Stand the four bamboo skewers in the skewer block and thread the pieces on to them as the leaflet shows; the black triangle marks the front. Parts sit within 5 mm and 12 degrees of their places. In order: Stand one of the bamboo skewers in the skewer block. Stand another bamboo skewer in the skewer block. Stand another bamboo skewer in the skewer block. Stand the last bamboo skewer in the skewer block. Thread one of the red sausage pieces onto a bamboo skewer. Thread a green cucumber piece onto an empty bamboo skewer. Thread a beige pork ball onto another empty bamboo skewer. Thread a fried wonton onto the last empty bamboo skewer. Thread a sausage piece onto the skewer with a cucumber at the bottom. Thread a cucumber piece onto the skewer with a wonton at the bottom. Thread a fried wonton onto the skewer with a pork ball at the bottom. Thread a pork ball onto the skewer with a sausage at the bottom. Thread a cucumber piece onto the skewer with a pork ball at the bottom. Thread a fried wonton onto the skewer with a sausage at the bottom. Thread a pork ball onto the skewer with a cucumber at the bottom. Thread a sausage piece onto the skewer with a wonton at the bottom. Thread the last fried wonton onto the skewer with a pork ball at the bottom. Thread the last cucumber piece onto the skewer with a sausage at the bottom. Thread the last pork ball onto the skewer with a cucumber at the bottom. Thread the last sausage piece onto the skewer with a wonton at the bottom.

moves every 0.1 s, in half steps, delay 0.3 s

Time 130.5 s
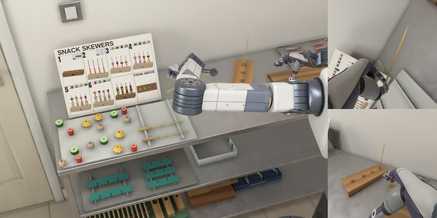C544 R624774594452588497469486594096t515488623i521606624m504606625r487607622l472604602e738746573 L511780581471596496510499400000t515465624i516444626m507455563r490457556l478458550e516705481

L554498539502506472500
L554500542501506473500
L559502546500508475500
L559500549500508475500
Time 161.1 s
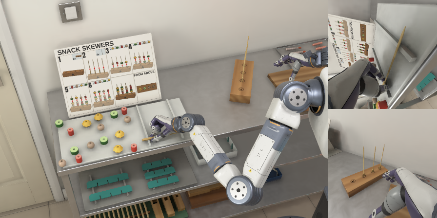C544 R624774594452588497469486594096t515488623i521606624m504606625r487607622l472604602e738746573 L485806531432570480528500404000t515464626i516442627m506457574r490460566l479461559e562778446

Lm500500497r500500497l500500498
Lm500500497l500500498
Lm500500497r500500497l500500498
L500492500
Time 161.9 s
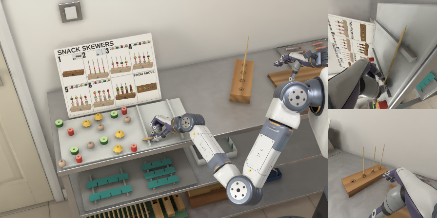C544 R624774594452588497469486594096t515488623i521606624m504606625r487607622l472604602e738746573 L485805531432570480528500404000t515463625i516442626m506456567r490460559l479461554e562777446

L520444520
L526450525501502499500t502491497m500499498r499499499l500499499
L527460529501502496500
L529468534501502493500
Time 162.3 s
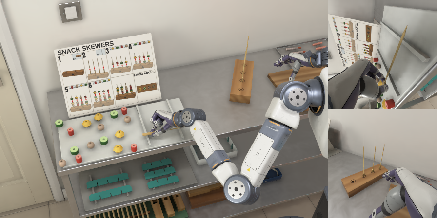C544 R624774594452588497469486594096t515488623i521606624m504606625r487607622l472604602e738746573 L487796533432570480528500404000t515463625i516442626m507456564r490459557l479459551e558775447

L530474538503504486500
L530476541504506479500
L527476543504506476500
L526478545505508472500
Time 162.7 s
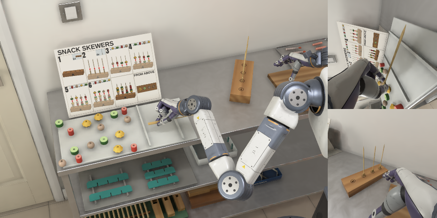C544 R624774594452588497469486594096t515488623i521606624m504606625r487607622l472604602e738746573 L492788539434572482526500403000t515463624i516442626m507455563r490458556l478458551e554775450

L527480546507508467500
L529480548507510467500
L530480549507510465500
L533484549507510465500
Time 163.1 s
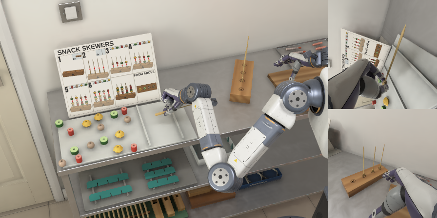C544 R624774594452588497469486594096t515488623i521606624m504606625r487607622l472604602e738746573 L499784548447584488521499402000t515463624i516442626m507455562r490458556l478458551e546773457

L535488548507510465500
L537492545505510466500
L539494541504508467500
L541496538502508469500
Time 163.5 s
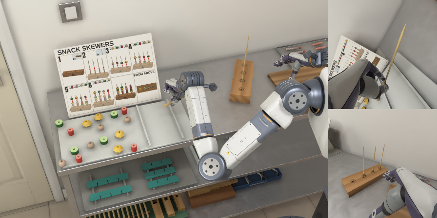C544 R624774594452588497469486594096t515488623i521606624m504606625r487607622l472604602e738746573 L507780559469595495514499401000t515463624i516442626m507455562r490458556l478458551e539772467

L543498536502508472500
L547502538501506473500
L553502540500506475500
L556500543500508475500
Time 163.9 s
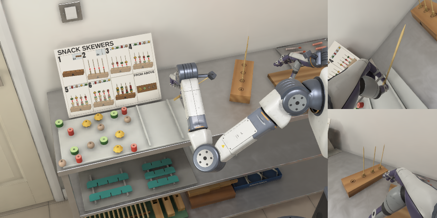C544 R624774594452588497469486594096t515488623i521606624m504606625r487607622l472604602e738746573 L516779568493600499507500400000t515463624i516442626m507455562r490458556l478458551e535771476

L556500543500508475500
L560502544498506473500
L563502544498506473500
L564502543500508475500
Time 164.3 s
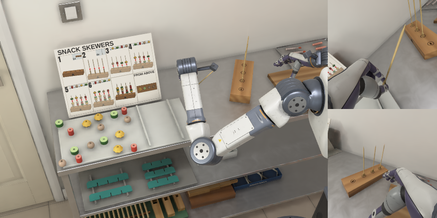C544 R624774594452588497469486594096t515488623i521606624m504606625r487607622l472604602e738746573 L528779577512599499501499400000t515463624i516442626m507455562r490458556l478458551e533771483

L564502540498508476500
L568502539498506476500
L567502537500506475500
L568504536500506475500
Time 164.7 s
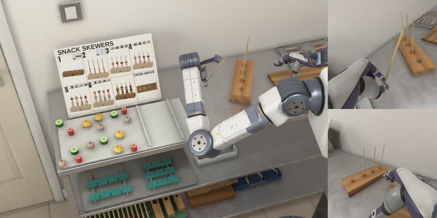C544 R624774594452588497469486594096t515488623i521606624m504606625r487607622l472604602e738746573 L542779587531595496496498400000t515463624i516442626m507455562r490458556l478458551e533771492

L567504535500506475500
L565506530500506475500
L564508526501506476500
L564512515503504477500
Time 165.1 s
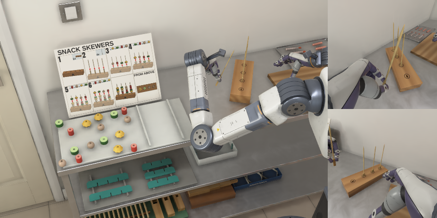C544 R624774594452588497469486594096t515488623i521606624m504606625r487607622l472604602e738746573 L557780595548588493490498401000t515463624i516442626m507455562r490458556l478458551e536774501

L565514502501502479500
L555518492501502482500
L535520490501502487500
L518520493501502493500
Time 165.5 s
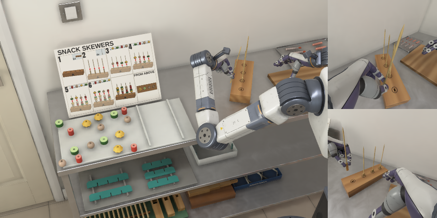C544 R624774594452588497469486594096t515488623i521606624m504606625r487607622l472604602e738746573 L572781600562578491485500401000t515463624i516442626m507455562r490458556l478458551e542780507

L506516497
L501512499
hold
hold
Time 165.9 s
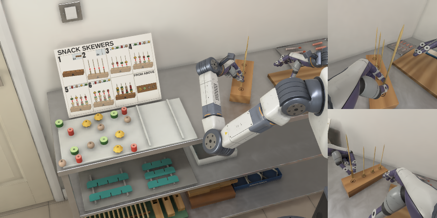C544 R624774594452588497469486594096t515488623i521606624m504606625r487607622l472604602e738746573 L581785598570571491484503401000t515463624i516442626m507455562r490458556l478458551e548785504

hold
L500502500
L500504500
L501506499497498500500
L501508499
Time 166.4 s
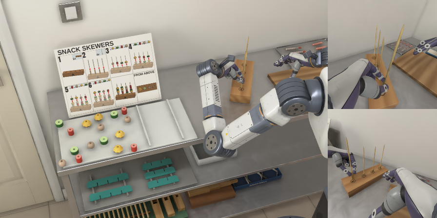C544 R624774594452588497469486594096t515488623i521606624m504606625r487607622l472604602e738746573 L581786598570571491484503401000t515463624i516442626m507455562r490458556l478458551e548785504

L500508500
L500506500
hold
hold
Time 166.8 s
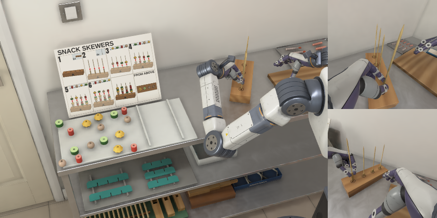C544 R624774594452588497469486594096t515488623i521606624m504606625r487607622l472604602e738746573 L581788598570571490485501401000t515463624i516442626m507455562r490458556l478458551e549785503

hold
L499502499
L499504499
L500506500
L500506500
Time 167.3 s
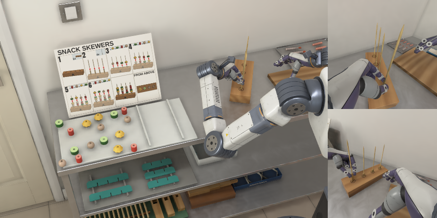C544 R624774594452588497469486594096t515488623i521606624m504606625r487607622l472604602e738746573 L581788598570571490485501401000t516463624i516442626m507455562r490458556l478458551e549786503

L501508499
L501506499
L500504500
Lt503491498i501510497r500499499
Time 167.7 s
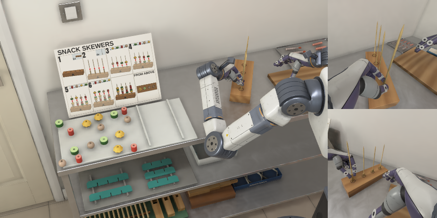C544 R624774594452588497469486594096t515488623i521606624m504606625r487607622l472604602e738746573 L581789598570571490485501401000t515463624i516442626m507455562r490458556l478458551e549786502

hold
hold
L500502500
L501506501
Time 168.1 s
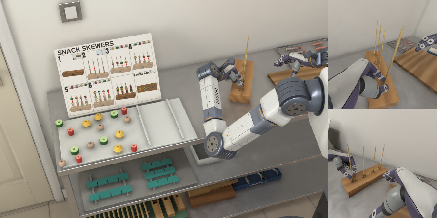C544 R624774594452588497469486594096t515488623i521606624m504606625r487607622l472604602e738746573 L581790598570571490485501401000t516463625i516443626m507455562r490457556l478458551e549786502

L501512501
L500516500
L500516500t500491497
L500516500
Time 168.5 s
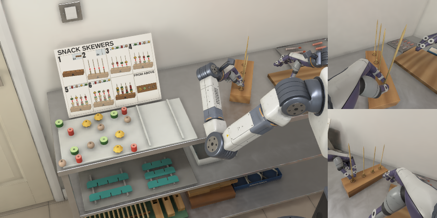C544 R624774594452588497469486594096t515488623i521606624m504606625r487607622l472604602e738746573 L582791598570571490485502401000t517463625i516443626m507455562r490457556l478458550e549786502

L499518499
L499516499
L500512500
L500508500
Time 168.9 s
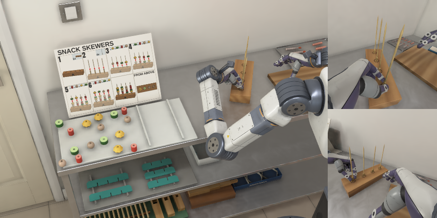C544 R624774594452588497469486594096t515488623i521606624m504606625r487607622l472604602e738746573 L581795598570571490485501401000t516463625i516443626m507455562r490457556l478458550e550787501

L500506500499498501500
hold
hold
Lt500493498i501508497
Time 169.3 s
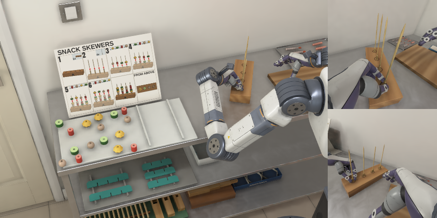C544 R624774594452588497469486594096t515488623i521606624m504606625r487607622l472604602e738746573 L581796598570571490485502401000t516463625i516443626m507455562r490457556l478458550e551787501

Lt500498499i500503499
Lt500501500i500499500
Lt500503500i500497500
Lt500505500i500495500
Lt499510499i499490499m500501505r500502504l500501503
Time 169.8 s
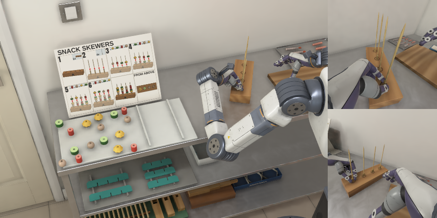C544 R624774594452588497469486594096t515488623i521606624m504606625r487607622l472604602e738746573 L581797598570571491486501401000t517464625i516443626m507455562r490457556l478458550e551787501

Lt498511499i499489499m500501504r500501504
Lt497510499i498491499m500501507r500502507l501502506
Li499495500m500500504l500501503
Lt498499500i500499500m500500507r500501506l501501506
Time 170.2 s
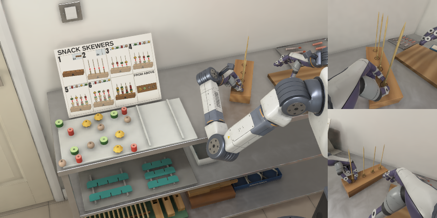C544 R624774594452588497469486594096t515488623i521606624m504606625r487607622l472604602e738746573 L581797598569571490486501401009t517470624i516436625m507456565r490458558l478459552e551787501

Lt499492500i501505500m500500503r500500502l500500502
Lt500489499i501508499m500500498r500499498l501499499
Lm500500497r500500497l501500497
Lt500494499i501505499m500500497r500500497l501499498
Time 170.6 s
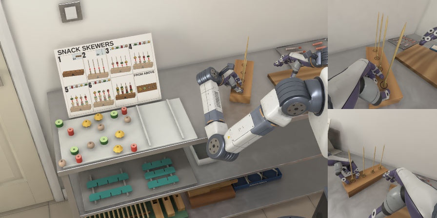C544 R624774594452588497469486594096t515488623i521606624m504606625r487607622l472604602e738746573 L581797598569571490486501401017t516475624i515430625m507457572r490460565l479461558e551787501

Lm500500497r500500497l500500498
L494498503t499500500i500501500m500500498r500500498
L483494506t499506501i499496501m500500502r500500501l500500501
L468488510t499512502i499491502m499499504l500500503
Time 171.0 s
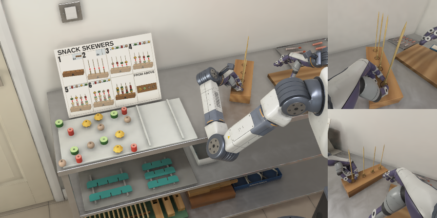C544 R624774594452588497469486594096t515488623i521606624m504606625r487607622l472604602e738746573 L581797598569571490486501401003t516465623i516438624m507457569r490459562l479460556e551787501

L453480510t499512502i499491502m499499504r500500502
L446472506m500499503r500500502
L441466498500500503500t500504500m500500502r500500502l500500502
L443460489500496506500m500500502r500500502
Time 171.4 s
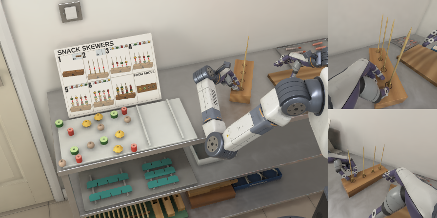C544 R624774594452588497469486594096t515488623i521606624m504606625r487607622l472604602e738746573 L576795600570571491486501401013t515472624i516432625m506456570r490459562l479460557e549786502

L445454485502492510500r500500502
L447450482500490514500r500500502l500501501
L449446484499488518500m500500501e470472488
L450442485500486520500
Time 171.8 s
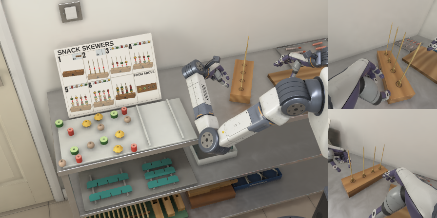C544 R624774594452588497469486594096t515488623i521606624m504606625r487607622l472604602e738746573 L564787599568573492488501401020t515478624i515429626m506456573r490460564l479460559e543781503

L456444485500486520500
L464450488500488520500
L477460492500492514500
L487476496500494508500
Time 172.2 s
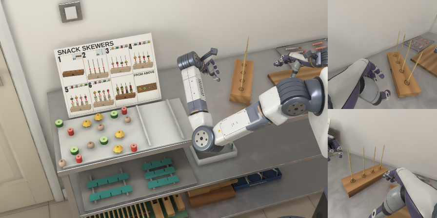C544 R624774594452588497469486594096t515488623i521606624m504606625r487607622l472604602e738746573 L553776595558582498497500400021t515478624i515429626m506456574r490460566l478461560e537775500

hold
hold
hold
hold
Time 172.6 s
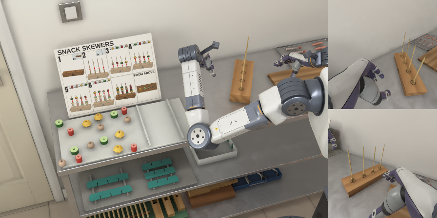C544 R624774594452588497469486594096t515488623i521606624m504606625r487607622l472604602e738746573 L548769594549587502503500400021t515478624i515429626m506456574r490460566l478461560e532770499

L500500500
B500501500
R501500501 B499502500
R504500501 B499503500
R507500501 B499504500
R509500503 B499504499
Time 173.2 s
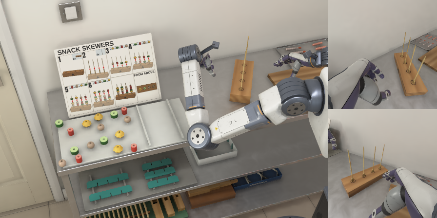C544 R623774594452588497469486594096t515488623i521606624m504606625r487607622l472604602e738746573 L548769594550587502503500400021t515478624i515429626m506456574r490460566l478461560e532770499

R510500504 B499505499
R511500506 B498506499
R514500505 B498508499
R514500503 B498509499
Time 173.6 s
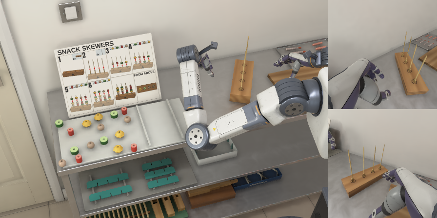C544 R624774594452588497469486594096t515488623i521606624m504606625r487607622l472604602e738745572 L546769593550587502503500400021t515478624i515429626m506456574r490460566l478461560e531770498

R516500504500498500500 B497509499
R517500505 B497510499
R521500507 B497511499
R521500507 B497512499
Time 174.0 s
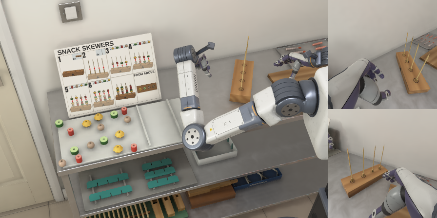C544 R623774594452588498470486594096t515488623i521606624m504606625r487607622l472604602e738745569 L543769593550587502503500400021t515478624i515429626m506456574r490460566l478461560e528770498

R521500507 B497512499
R521500507 B496513498
R526500508 B496514498
R527498507 B496514498
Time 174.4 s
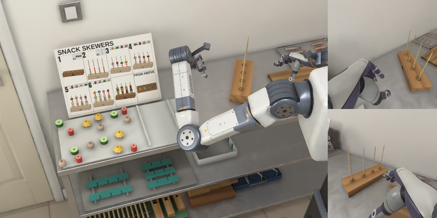C544 R624774594452588497469486594096t515488623i521606624m504606625r487607622l472604602e738744566 L539769592550587501503500400021t515478624i515429626m506456574r490460566l478461560e523770497

R526500508500498500500 B496514499
R527500510 B496515498
R528500511 B496516498
R528500508 B495516498
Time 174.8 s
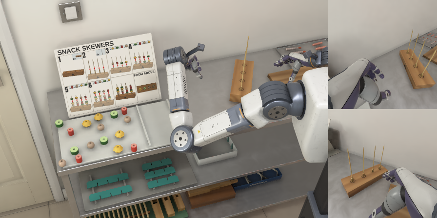C544 R624774594452588498470486594096t515488623i521606624m504606625r487607622l472604602e737743561 L533769590550587501502500400021t515478624i515429626m506456574r490460566l478461560e517770496

R528500508 B495516498
R531500508 B496516498
R528500511500498500500 B495516498
R530502512 B495516498
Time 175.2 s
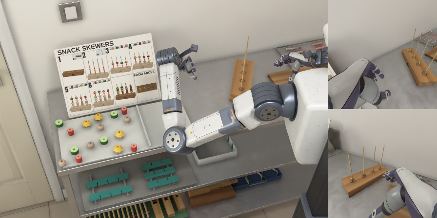C544 R624774594452588497469486594096t515488623i521606624m504606625r487607622l472604602e737741556 L527769589550587501501500400021t515478624i515429626m506456574r490460566l478461560e511770494

R530500510 B495517498
R528500508 B495516498
R530500510 B495517498
R530500510 B495516498
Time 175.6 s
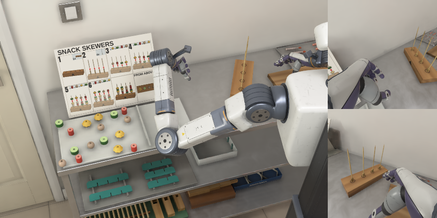C544 R624774594452588497469486594096t515488623i521606624m504606625r487607622l472604602e735739550 L521769588550587501501500400021t515478624i515429626m506456574r490460566l478461560e504770493

R530500510 B495516498
R530500510500498500500 B496516499
R528500511 B496516499
R524500510 B495514498
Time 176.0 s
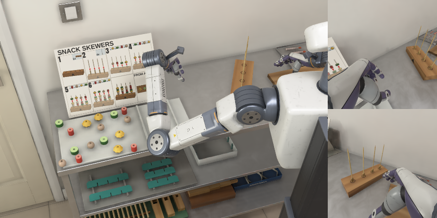C544 R624774593452588498470486594096t515488623i521606624m504606625r487607622l472604602e733737543 L514769586550587500500500400021t515478624i515429626m506456574r490460566l478461560e497770491

R526500508 B495514498
R527500507 B496514498
R526500508 B496513498
R523502508 B496513499
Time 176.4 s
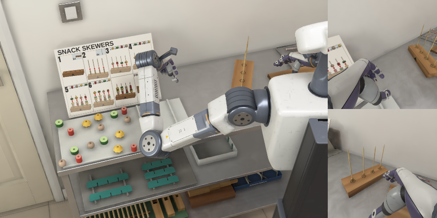C544 R624774594452588498469486594096t515488623i521606624m504606625r487607622l472604602e731735538 L508769585550587500500500400021t515478624i515429626m506456574r490460566l478461560e490770490

R523502508 B496512499
R518500507500498500500 B496511499
R520498505 B497510498
R518500507 B497510499
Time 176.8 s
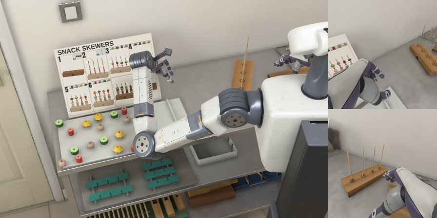C544 R624774594452588498470486594096t515488623i521606624m504606625r487607622l472604602e728734532 L503769583550587500499500400021t515478624i515429626m506456574r490460566l478461560e484770489

R516500507 B497509499
R514500505 B498508499
R513500504 B498507499
R513500504 B498506499
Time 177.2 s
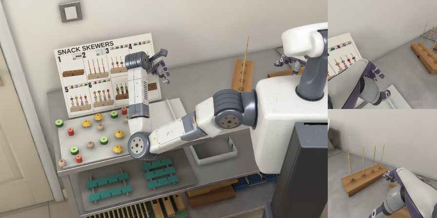C544 R624774593452588498469486594096t515488623i521606624m504606625r487607622l472604602e726732528 L499769582550587500499500400021t515478624i515429626m506456574r490460566l478461560e480770488

R511500503 B498505499
R506500503 B499504500
R504500501 B499503500
R503500503 B499502500
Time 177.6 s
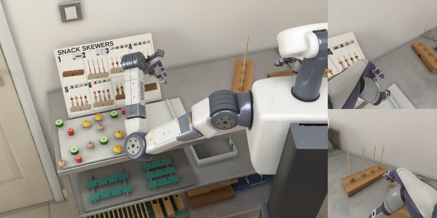C544 R624774594452588498470486594096t515488623i521606624m504606625r487607622l472604602e724732526 L496769582550587499499500400021t515478624i515429626m506456574r490460566l478461560e477770488

R503500500
hold
hold
L486500495500496500500
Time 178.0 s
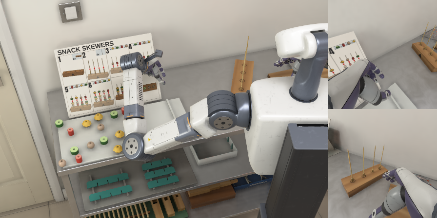C544 R624774593452588498470486594096t515488623i521606624m504606625r487607622l472604602e723731525 L495769581550587499499500400021t515478624i515429626m506456574r490460566l478461560e475770487

L466502489500492500500
L445504482500486500500
L429506478500480500500
L415510473500478500500
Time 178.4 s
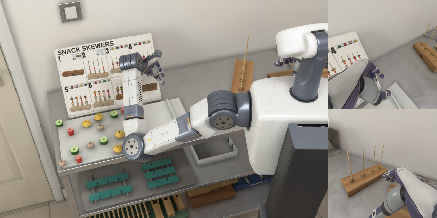C544 R624774594452588498470486594096t515488623i521606624m504606625r487607622l472604602e723731525 L493769581550587500501500400021t515478624i515429626m506456574r490460566l478461560e475770487

L405512466500476500500
L402514463500474500500
L402518463499474501500
L406518464499476501500
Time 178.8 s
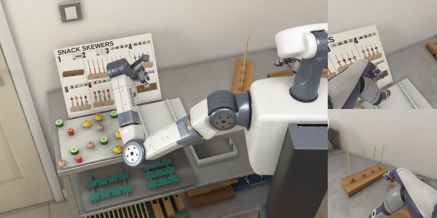C544 R624774594452588498470486594096t515488623i521606624m504606625r487607622l472604602e723731525 L477771576549587508515500401021t515478624i515429626m506456574r490460566l478461560e475771481

L406518464500476500500
L410518466500476500500
L410520466499474501500
L412522464499476501500
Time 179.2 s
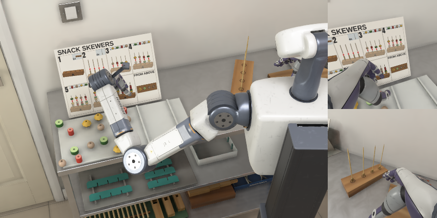C544 R624774594452588498470486594096t515488623i521606624m504606625r487607622l472604602e723731525 L456774568547587517534500406021t515478624i515429626m506456574r490460566l478461560e476772475

L412522464500478500500
L412526462499476501500
L413530457499476501500
L417534453500478503500
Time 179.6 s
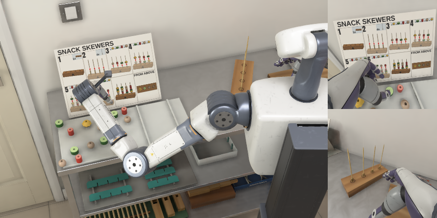C544 R624774594452588498470486594096t515488623i521606624m504606625r487607622l472604602e723731525 L436779561544586525550500413021t515478624i515429626m506456574r490460566l478461560e476771472

L420536450501478501500
L423540447500478500500
L426542447499478501500
L431540450499480501500
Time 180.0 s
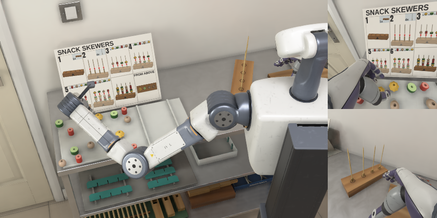C544 R624774594452588498470486594096t515488623i521606624m504606625r487607622l472604602e723731525 L417785551538587532564500423021t515478624i515429626m506456574r490460566l478461560e476770470

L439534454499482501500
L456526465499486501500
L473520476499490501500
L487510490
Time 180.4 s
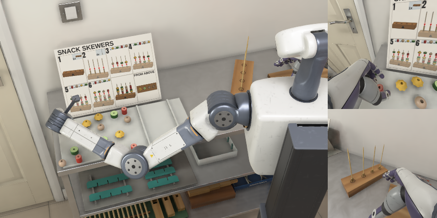C544 R624774594452588498470486594096t515488623i521606624m504606625r487607622l472604602e723731525 L402794540534586537575500434021t515478624i515429626m506456574r490460566l478461560e475769470

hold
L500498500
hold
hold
